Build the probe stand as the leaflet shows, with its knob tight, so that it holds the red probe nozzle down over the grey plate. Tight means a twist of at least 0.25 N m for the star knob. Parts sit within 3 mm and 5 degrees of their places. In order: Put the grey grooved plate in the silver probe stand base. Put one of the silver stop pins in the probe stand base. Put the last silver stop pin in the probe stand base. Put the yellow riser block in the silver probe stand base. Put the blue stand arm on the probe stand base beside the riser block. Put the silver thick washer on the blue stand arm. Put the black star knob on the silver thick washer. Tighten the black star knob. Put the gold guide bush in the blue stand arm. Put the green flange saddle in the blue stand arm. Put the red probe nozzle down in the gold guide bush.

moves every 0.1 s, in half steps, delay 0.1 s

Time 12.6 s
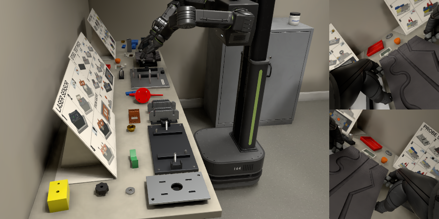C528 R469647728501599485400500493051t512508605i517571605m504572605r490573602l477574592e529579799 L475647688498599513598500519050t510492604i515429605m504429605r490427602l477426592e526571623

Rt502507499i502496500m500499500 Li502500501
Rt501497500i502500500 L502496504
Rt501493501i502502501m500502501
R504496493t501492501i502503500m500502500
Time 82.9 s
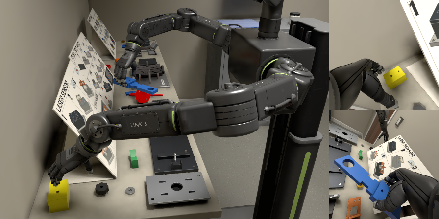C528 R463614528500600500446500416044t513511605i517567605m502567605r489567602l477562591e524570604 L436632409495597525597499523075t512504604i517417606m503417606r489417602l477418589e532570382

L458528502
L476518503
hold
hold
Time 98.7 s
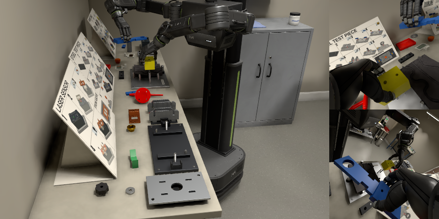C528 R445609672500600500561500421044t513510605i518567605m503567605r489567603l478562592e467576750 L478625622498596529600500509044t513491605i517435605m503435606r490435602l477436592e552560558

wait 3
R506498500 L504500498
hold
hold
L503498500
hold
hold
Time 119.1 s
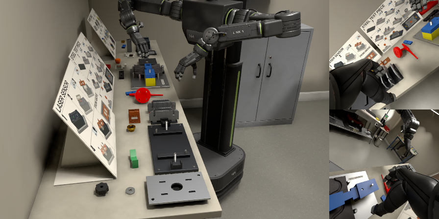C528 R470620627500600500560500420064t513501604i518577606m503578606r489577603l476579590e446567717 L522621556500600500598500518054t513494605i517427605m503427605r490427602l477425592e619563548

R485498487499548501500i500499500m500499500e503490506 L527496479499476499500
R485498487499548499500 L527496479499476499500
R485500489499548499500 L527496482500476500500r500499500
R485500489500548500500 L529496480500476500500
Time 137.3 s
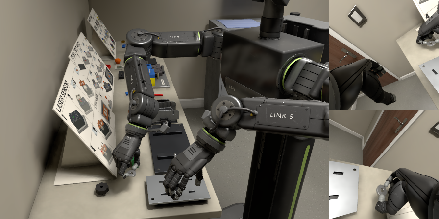C528 R473644425500600500446500416013t514521591i514556592m505537556r492535550l482534545e476575515 L508619383500600500592500540056t513495605i517426605m503427605r490426602l477424591e600564360

R508460551 L431506540499498501500
R507460552i501497498r500500501l500500501 L426512549499496501500e401482523
R507462552t500502500i501496498 L422514553
R507460552r499500500l501500500e501470550 L419514556500496500500l500501500
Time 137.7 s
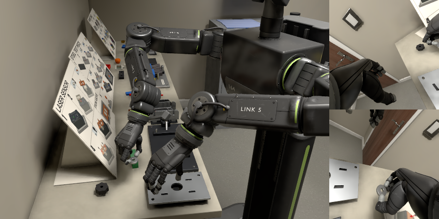C528 R474638432500600499446499416013t514521591i515556591m505537556r492535550l482534546e476571523 L497621390500600500591500541056t513495605i517426605m503427605r490426602l477424591e586561362

R508460553503498500500t500503499m500500499r499500499l500500499 L419514556500496500500
R508460553t500504498i500495498m500500498r500501498l500500498 L419514556r500501500
R506466556i501495498 L419516556500496503500
R501472558500500500500t501506498i501494498m500500498r500501498l500501498 L418514555500496503500
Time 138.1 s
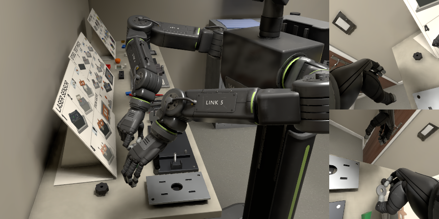C528 R475631441499600500447500415012t514521591i514555591m505537555r492535549l482534545e476566532 L483624399501600500590499543056t513495605i517426605m503427605r490426602l477425591e568559368

R497478562m500500498 L418516555t500499500i500501500
R496484564 L420516555499496501500
R495486565 L432524551e428518556
R496488564 L444532544
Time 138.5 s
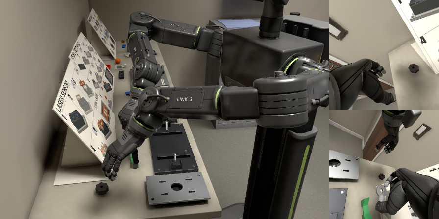C528 R475628451499600500446500416012t514521591i515555591m505537553r491536548l481535543e478564543 L469627408501600500589499545055t513494605i517427605m503427605r490427602l477425591e554562377

R496488564e520496564 L455542538
R496488564 L460546532
R496486564 L463548531
R496486564 L463548531
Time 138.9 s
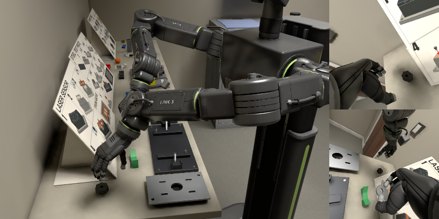C528 R474626462499600500446499416012t514521591i515555591m505537553r491536548l481535543e481564554 L461634414501600500589499545055t513494605i517427605m503427605r490427602l477425591e544566385

R496488564 L463548531
R496488561 L465546530e462534544
R497488554 L471540525
R498490541t500505498i501495498r500500499 L480532519
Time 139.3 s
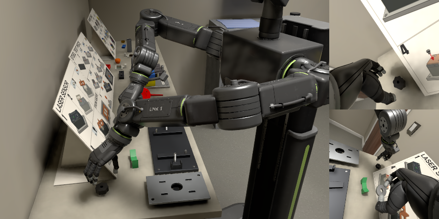C528 R473624473499600500446499416012t514521591i515555591m505537553r491536548l481535543e486565566 L454642420501600500589499545055t513494605i517427605m503427605r490427602l477425591e538572392

R500494524t500503498i500496498m500500501r500500501 L488520510
Ri500497499m500500502l501499501
Rm500500503r500499502l501499502
Rr500499502 L503498500
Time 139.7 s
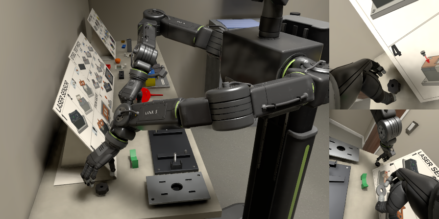C528 R472623477500600500446500416012t514521591i514555592m505537554r492536548l482535543e489566571 L452645422501600500589500545055t513494605i517427605m503427605r490427602l477425591e535575395

hold
hold
hold
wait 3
R506498497 L503498497
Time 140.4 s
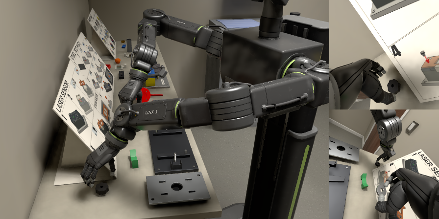C528 R472623477500600500446500416012t514522591i514556592m505537556r492535550l482534545e489566571 L452645422500600499589500545055t513494605i517427605m503427605r490427602l477425591e535575396

hold
hold
hold
hold
Re500510497 L504512498t500498500i500501500m500501500r500501500l500501500
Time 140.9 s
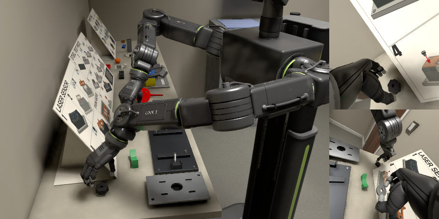C528 R472623477500600500447500416012t514522591i514556592m505537556r492535550l482534545e488566571 L452645421500600499589500545055t513494605i517427605m503427605r490427602l477425591e535575395

R501498499 L503524497t500493500i500504500m500502500
L503534497t500498500i500501500m500501500
L501534499t500494500i500504500m500502500r500501500l500501500
L503530500t500503500i500499500
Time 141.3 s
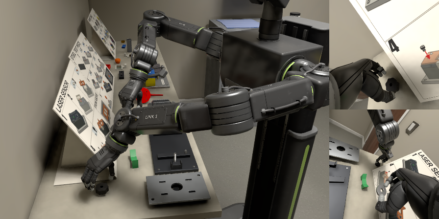C528 R472623476500600500447500416012t514522591i514556592m505537556r492535550l482534545e489567571 L452649421500600499589500545049t513490605i517429605m503428605r490427602l477426591e535578395

L503522500
L504516498
L504514498
hold
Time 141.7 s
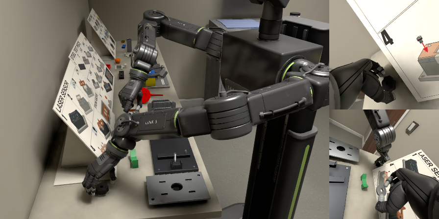C528 R472623476500600500446500416012t514522591i514556592m505537556r492535550l482534545e489567571 L452653421500600500589500545051t513492605i517429605m504429605r490428602l477427591e534581396

hold
L503500500
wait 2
Lt500496500i500505500m500505500r500505500l500506500
hold
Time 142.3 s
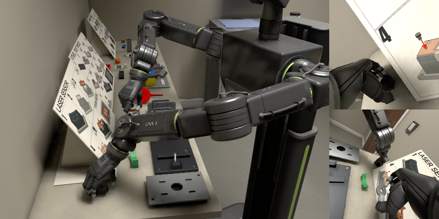C528 R472623476500600500446500416012t514522591i514556592m505537556r492535550l482534545e489567571 L452654421500600499589500545051t513493605i517429605m504429605r490428602l477427591e534581396

Lt500496500i500505500r500505500l500506500
Lt500496500i500505500m500505500r500505500l500506500
Lt500496500i500505500r500505500l500506500
Lt500496500i500505500m500505500r500506500l500506500
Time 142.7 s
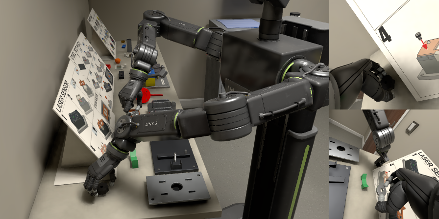C528 R472623476500600500446500416012t514522591i514556592m505537556r492535550l482534545e489567571 L452654421500600499589500545040t513488605i517435605m504435605r490435603l477435592e534581396

Lt500496500i500505500m500504500r500506500l500506500
Lt500501500i501500500m500504500r500506500l500505500
Lt500498500i500501500m500499500l500502500
Lt501490498i500505499m500501500
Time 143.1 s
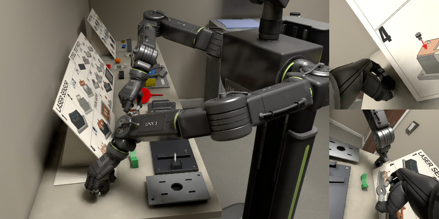C528 R472623476500600500446500416012t514522591i514556592m505537556r492535550l482534545e489567571 L452654421500600499589500545036t513487605i518438606m504439605r490441603l476442592e534581396

Lt501481496i500509498m500503499
Lt502477494i500512497m500506498
Lt501480495
Lt501480495i499514497m500508498r500502500l500501500
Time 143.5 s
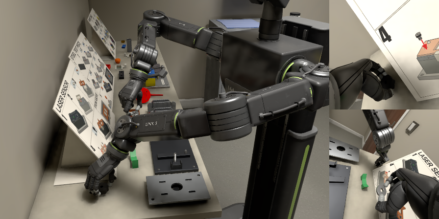C528 R472623476500600500446500416012t514522591i514556592m505537556r492535550l482534545e489567571 L452654421500600499589500545033t513483604i518438605m503438605r490443603l476442591e534581396

hold
L503492500
L503486500
L504474498
L510464498
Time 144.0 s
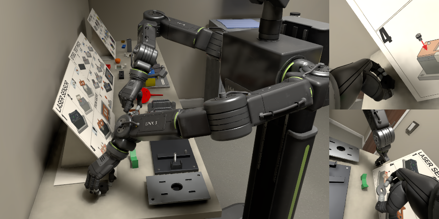C528 R472623476500600500446500416012t514522591i514556592m505537556r492535550l482534545e489567571 L452653421500600499589500545033t513484604i518438605m503439605r490445602l476443592e534581396

L522450496
L534440496e520456472
L544430494
L548428492
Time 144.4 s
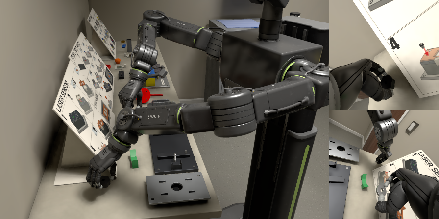C528 R472623477500600500446500416012t514522591i514556592m505537556r492535550l482534545e489567571 L454646421500600499589500545033t513484604i518438605m503439605r490445602l476443592e536576393

L555436487
L564444480
L574456470e556462451
L583466462
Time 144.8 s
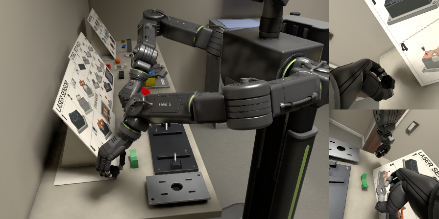C528 R472623477500600500447500416012t514522591i514556592m505537556r492535550l482534545e488566571 L463636419500600499589501545033t513484604i518438605m503439605r490445602l476443592e542568386

L587472458
L590474455501498499500
L591476453
L591476453e583482451
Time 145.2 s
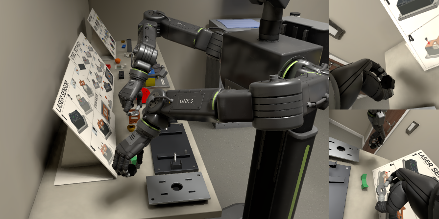C528 R472623476500600500447500415012t514522591i514556592m505537556r492535550l482534545e489567571 L476630413499600499589501545033t513484604i518438605m503439605r490445602l476443592e554564377

L590476455
L588476453
L590476452
L591476453
